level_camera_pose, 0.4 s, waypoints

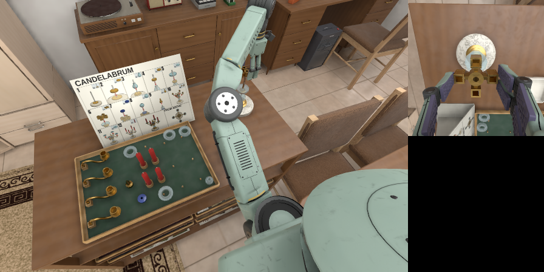R 189 538 687, 1 100 0, 41 0 -91, 68. Base. Camera 763, 1 83 55, 100 -2 0
R547635422501600500541500409068 B500500500

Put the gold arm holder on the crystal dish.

R547641422501600500541500409062
